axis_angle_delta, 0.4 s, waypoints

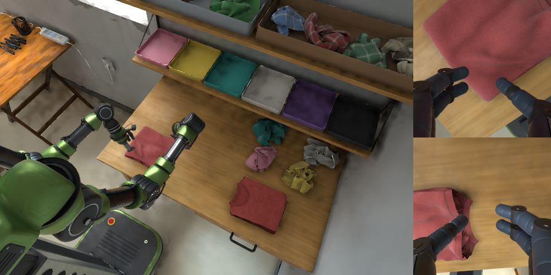R 597 -188 862, 0 -1 -100, 0 -100 1, 36, tips 0 -27 146, 12 26 147, -12 26 147. L 483 45 849, 24 -13 -96, -68 -73 -7, 35, tips 0 27 146, 12 -25 146, -12 -25 146. Base. Camera 79 -574 2017, 45 22 -86, 46 -89 1

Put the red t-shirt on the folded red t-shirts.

right position: 0.9 14.0 -1.5; rotation: -1.00 0.01 -0.01 3.6; gripper: 3.6; thumb: 0.0 0.0 0.0; index: 0.0 0.0 0.0; middle: 0.0 0.0 0.0
left position: -2.0 1.9 -0.9; rotation: -0.12 0.39 0.91 29.5; gripper: 3.6; thumb: 0.0 0.0 0.0; index: 0.0 0.0 0.0; middle: 0.0 0.0 0.0
base: 0.0 0.0 0.0
